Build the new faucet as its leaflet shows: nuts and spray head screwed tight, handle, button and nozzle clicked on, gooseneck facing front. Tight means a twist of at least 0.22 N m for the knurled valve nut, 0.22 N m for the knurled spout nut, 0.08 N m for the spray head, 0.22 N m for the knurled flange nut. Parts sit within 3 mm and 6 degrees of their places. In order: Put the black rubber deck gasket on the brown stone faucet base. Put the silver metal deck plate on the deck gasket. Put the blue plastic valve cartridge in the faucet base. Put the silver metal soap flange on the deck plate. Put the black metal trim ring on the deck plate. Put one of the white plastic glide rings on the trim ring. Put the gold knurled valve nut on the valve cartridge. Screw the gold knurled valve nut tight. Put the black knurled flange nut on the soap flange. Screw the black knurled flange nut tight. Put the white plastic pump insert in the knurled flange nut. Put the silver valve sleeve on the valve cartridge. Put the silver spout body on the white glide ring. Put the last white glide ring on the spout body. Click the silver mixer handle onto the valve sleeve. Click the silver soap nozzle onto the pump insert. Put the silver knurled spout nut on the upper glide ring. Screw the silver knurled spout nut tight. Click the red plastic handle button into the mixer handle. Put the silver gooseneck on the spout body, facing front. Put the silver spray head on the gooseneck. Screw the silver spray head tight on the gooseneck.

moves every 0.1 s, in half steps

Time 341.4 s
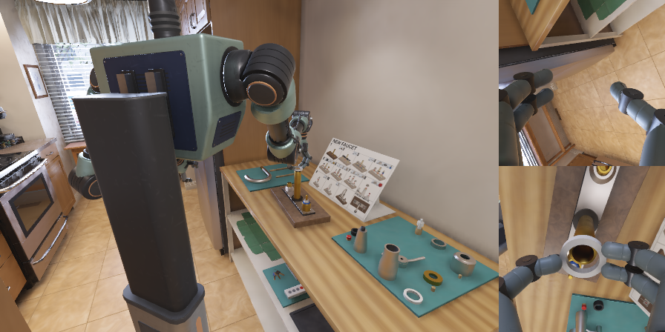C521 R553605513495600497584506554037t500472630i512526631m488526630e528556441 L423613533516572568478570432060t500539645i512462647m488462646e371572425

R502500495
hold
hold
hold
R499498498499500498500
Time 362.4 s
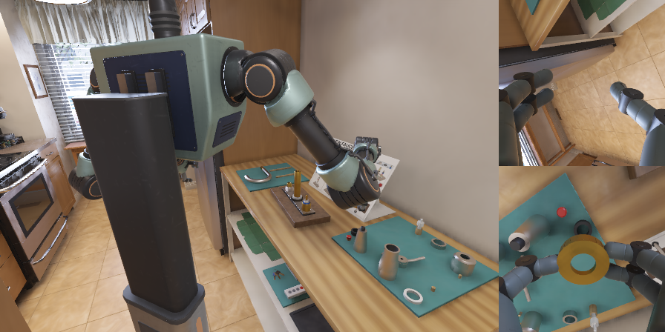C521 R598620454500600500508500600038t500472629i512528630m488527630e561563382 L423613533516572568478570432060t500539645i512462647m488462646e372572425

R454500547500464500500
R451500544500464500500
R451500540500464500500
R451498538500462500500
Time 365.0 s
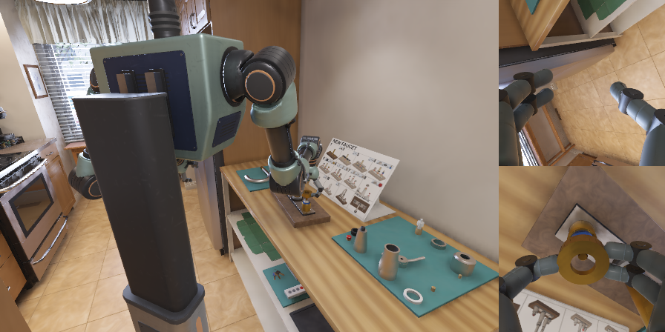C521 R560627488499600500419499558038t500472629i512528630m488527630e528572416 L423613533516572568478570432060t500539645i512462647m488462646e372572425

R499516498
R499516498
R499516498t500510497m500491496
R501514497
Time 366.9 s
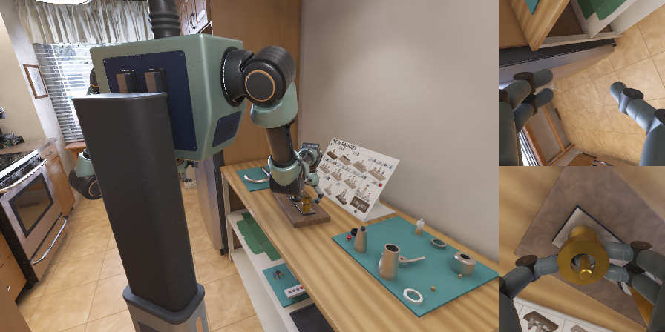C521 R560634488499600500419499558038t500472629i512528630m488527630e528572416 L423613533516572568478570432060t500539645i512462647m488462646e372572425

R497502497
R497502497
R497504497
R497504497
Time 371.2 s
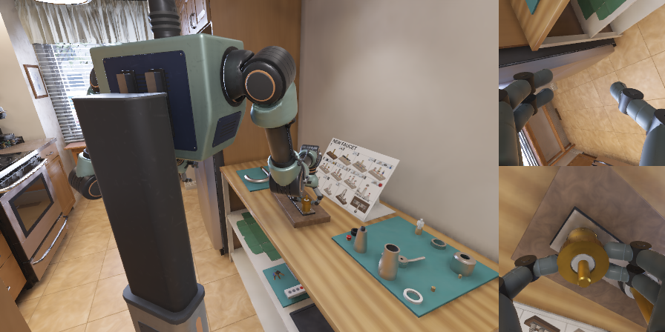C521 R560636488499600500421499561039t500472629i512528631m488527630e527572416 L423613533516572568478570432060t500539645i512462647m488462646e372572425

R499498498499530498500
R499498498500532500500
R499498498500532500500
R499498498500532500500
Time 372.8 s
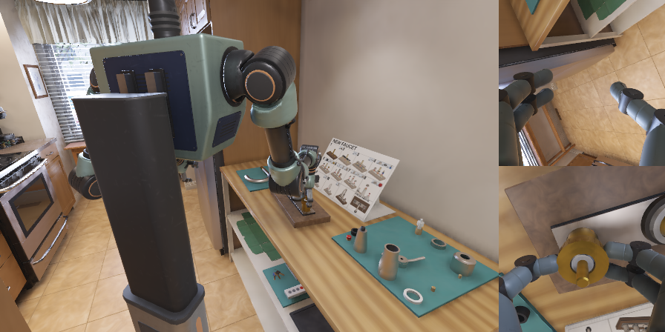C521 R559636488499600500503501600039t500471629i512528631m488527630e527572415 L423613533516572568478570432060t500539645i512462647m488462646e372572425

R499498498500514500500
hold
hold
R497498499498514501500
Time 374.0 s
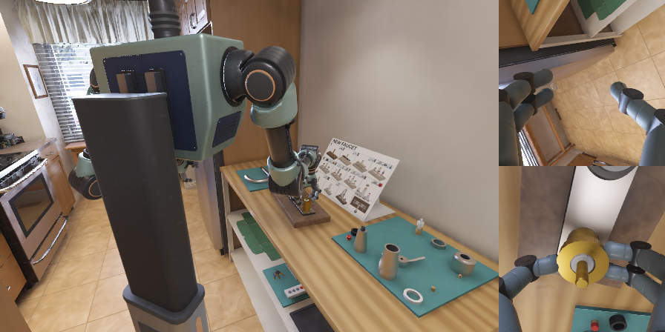C521 R559636488499600500588501548039t500471629i512528631m488527630e527573415 L423613533516572568478570432060t500539645i512462647m488462646e372572425

R498498501498578501500
R498498501498578501500
R499498498500578500500
R499498498500576500500
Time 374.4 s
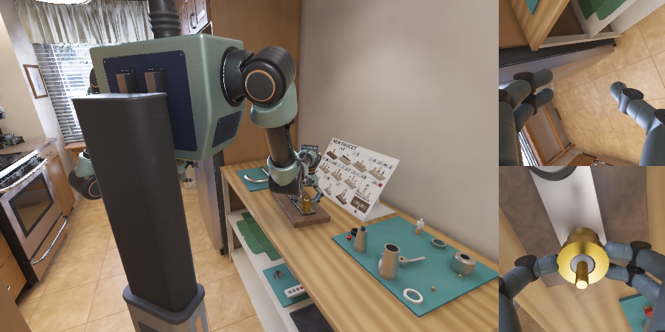C521 R559636488498600500600502493039t500471630i512528631m488527630e527572416 L423613533516572568478570432060t500539645i512462647m488462646e372572425

R499498498497578499500
R500498500498580501500
R500498500500580500500
R499498498500576500500
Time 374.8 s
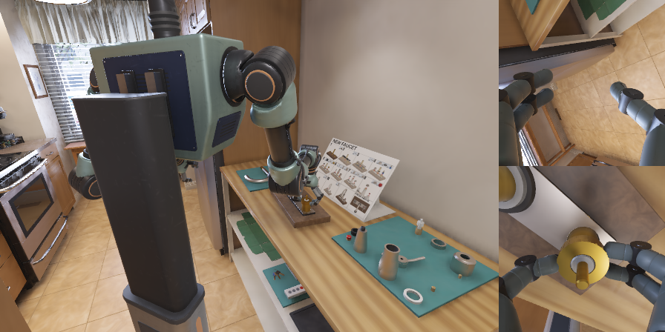C521 R559636488498600500580501440039t500472629i512528631m488527630e527572416 L423613533516572568478570432060t500539645i512462647m488462646e372572425

R499498498500576500500
R500498500498578501500
R500498500498578501500
R499498498499580498500
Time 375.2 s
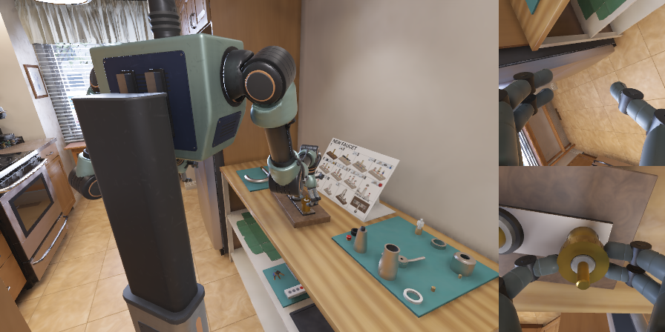C521 R559636488498600500536500407039t500472629i512528631m488528631e527572416 L423613533516572568478570432060t500539645i512462647m488462646e372572425

R499498498499564498500
R499498498500534500500
hold
hold
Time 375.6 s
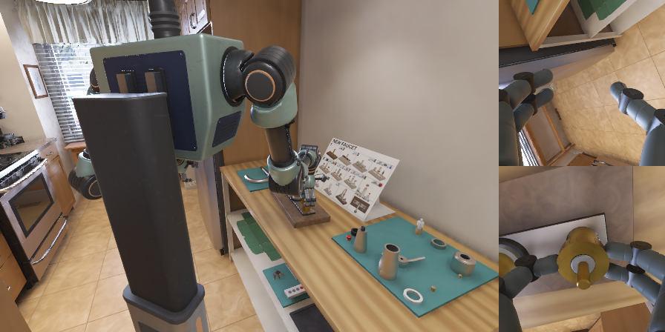C521 R559636488498600500508500400039t500471630i512528631m488528631e527572416 L423613533516572568478570432060t500539645i512462647m488462646e372572425

R499498498500500500500t500504499i500497499m500497499
Rt500502500i500499500m500499500
Rt500499500i500501500m500501500
Rt500498500i500502500m500502500
Rt500496500i500503500m500503500
Rt500496501i500504502m500504501
Rt500496502i500504502m500504502
hold
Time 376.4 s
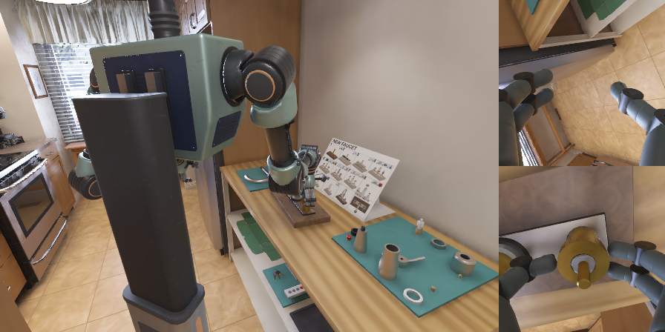C521 R559636488498600500508500400048t500467631i512532632m488532632e527572416 L423613533516572568478570432060t500539645i512462647m488462646e372572425

hold
hold
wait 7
R501498497500488500500
R501498497500464500500
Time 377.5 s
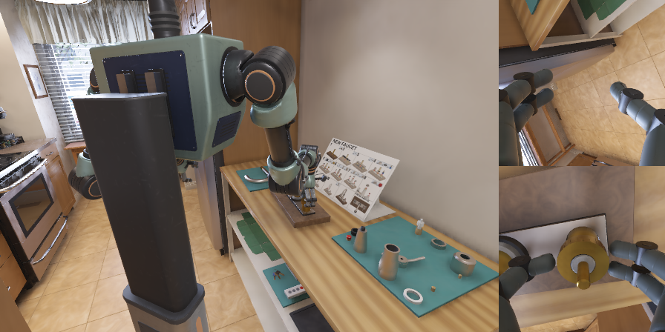C521 R559636488498600500514500401051t500466632i512534633m488533633e527572416 L423613533516572568478570432060t500539645i512462647m488462646e372572425

R501498497502444499500
R499498498503438501500
R498498496501436502500
R501498497500436500500
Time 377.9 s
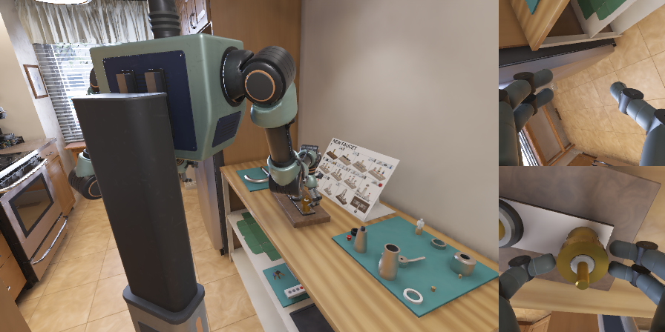C521 R559636488498600500556501417051t500466632i512534633m488533633e527572416 L423613533516572568478570432060t500539645i512462647m488462646e372572425

R501498497502436499500
R499498498502436499500
R499498498500436500500
R499498498501436502500
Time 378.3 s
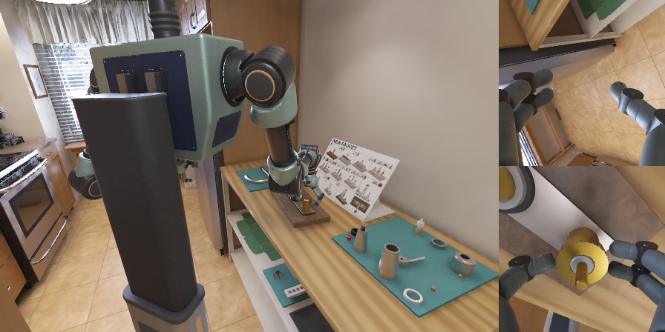C521 R559636488498600499587501451051t500466632i512534633m488533633e527572416 L423613533516572568478570432060t500539645i512462647m488462646e372572425

R501498497503436501500
R500498496502436499500
R498500496500438500500
R499500498500436500500
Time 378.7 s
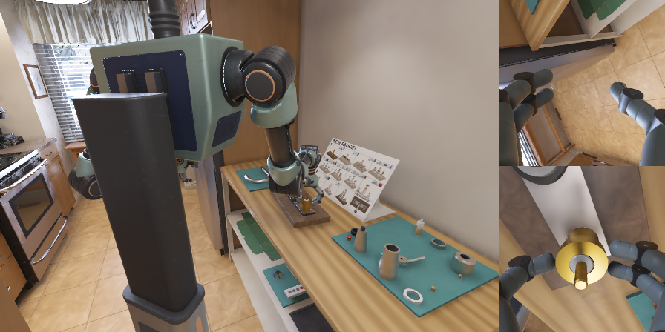C521 R559637488498600499600502495051t500466632i512534633m488533633e527572416 L423613533516572568478570432060t500539645i512462647m488462646e372572425

R500498500503436501500
R500498500503436501500
R501498497500436500500
R501498497500436500500
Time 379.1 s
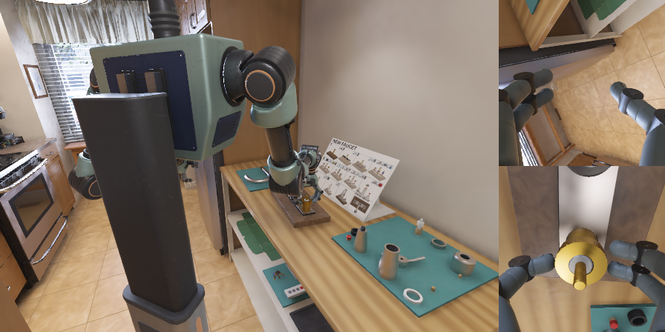C521 R559636488498600499591502541051t500466632i512534633m488533633e527572416 L423613533516572568478570432060t500539645i512462647m488462646e372572425

R499498498502436499500
R499498498502436499500
R498498496500438500500
R498498496501436502500
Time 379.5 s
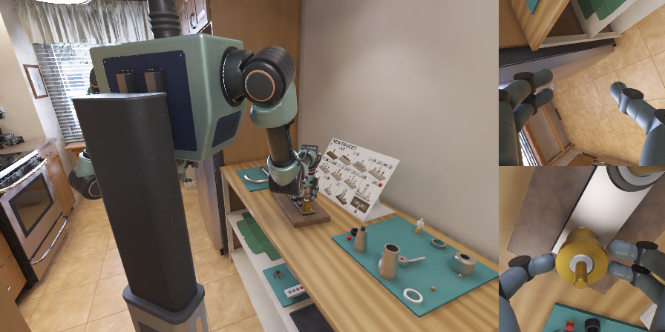C521 R559636488499600499563502577051t500466632i512534633m488533633e527572416 L423613533516572568478570432060t500539645i512462647m488462646e372572425

R499498498501434502500
R499498498502436499500
R499498498502436499500
R499498498500436500500
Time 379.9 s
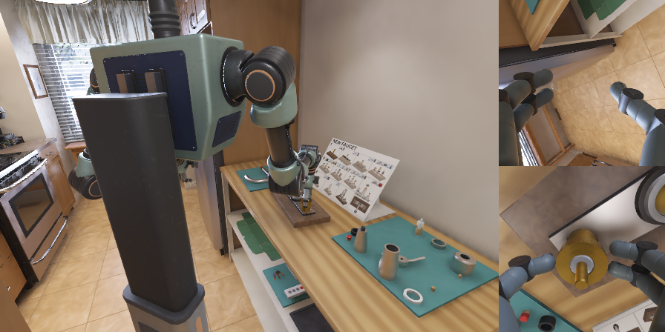C521 R559636488499600499522501598051t500466632i512534633m488533633e527572416 L423613533516572568478570432060t500539645i512462647m488462646e372572425

R501498497500436500500
R502498499500448500500
R501498497500472500500
R499498498
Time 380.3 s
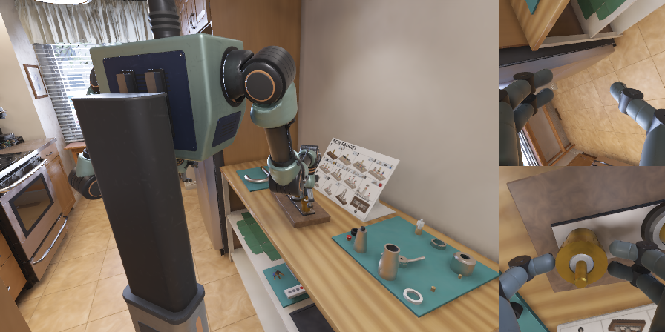C521 R559636488499600499492501600051t500466632i512534633m488533633e527572416 L423613533516572568478570432060t500539645i512462647m488462646e372572425

hold
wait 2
R502498499
hold
hold
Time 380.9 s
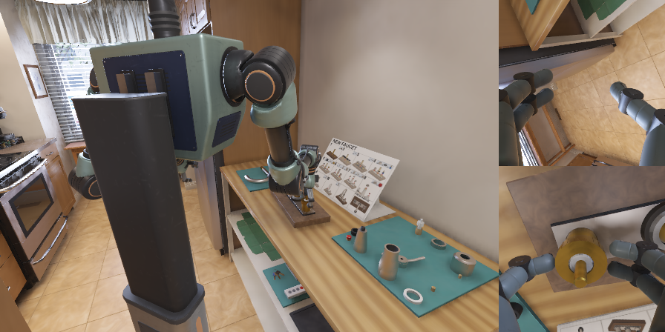C521 R559636488499600499493501600051t500466632i512534633m488533633e527572416 L423613533516572568478570432060t500539645i512462647m488462646e372572425

hold
Rt500506498i500495498m500495498
hold
hold
R499498498t500497500i500497499m500495499
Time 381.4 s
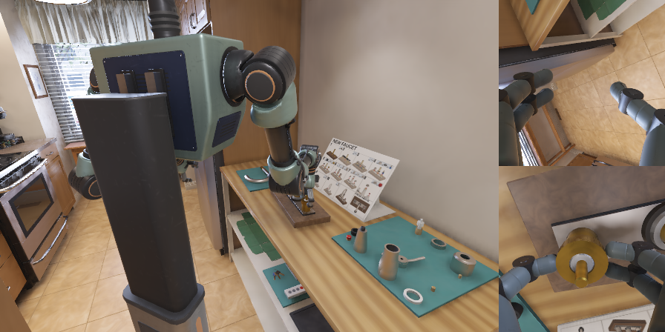C521 R559636488499600499493501600042t500470630i512529631m488529631e527572416 L423613533516572568478570432060t500539645i512462647m488462646e372572425

Ri500495500m500495500
Ri500495500m500495500
Ri500495500m500501500
Rt500501500i500499499m500499499
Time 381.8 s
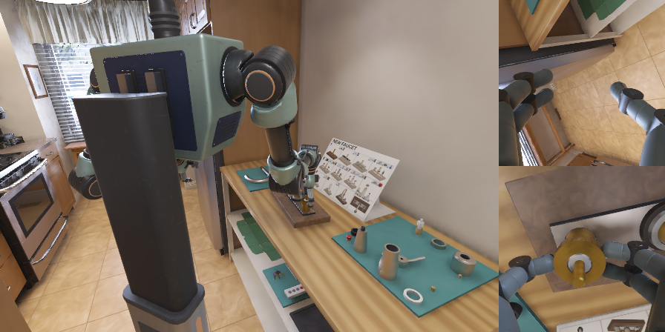C521 R559636489499600499493501600043t500466630i512526631m488526631e527572416 L423613533516572568478570432060t500539645i512462647m488462646e372572425

Rt500504499i500498499m500498499
Rt500506498i500497498m500495498
hold
Rt500506497i500494498m500493498
Rt500506498
Rt500505499i500495499m500494499
Rt500504499i500496499m500495499
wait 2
Ri500495498
R499498498t500505498m500494498
Rt500506498i500494498
Rt500505498i500495498
Rt500504499i500496499m500495499
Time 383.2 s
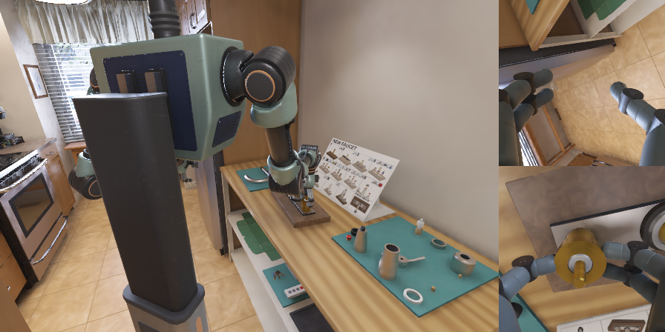C521 R559636488499600499493501600039t500469630i512526631m488525631e527572416 L423613533516572568478570432060t500539645i512462647m488462646e372572425

hold
hold
R501498497500514500500
R501498497500546500500
R501498497500572500500
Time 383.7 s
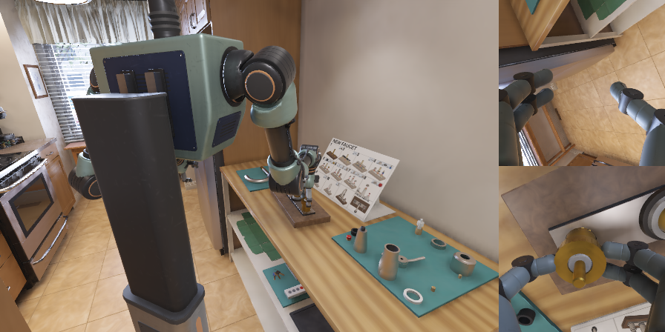C521 R559636488499600499513501599039t500469630i512526631m488525631e527572416 L423613533516572568478570432060t500539645i512462647m488462646e372572425

R501498497500582500500
R500498496500584500500
R500498496500584500500
R500498496498584501500
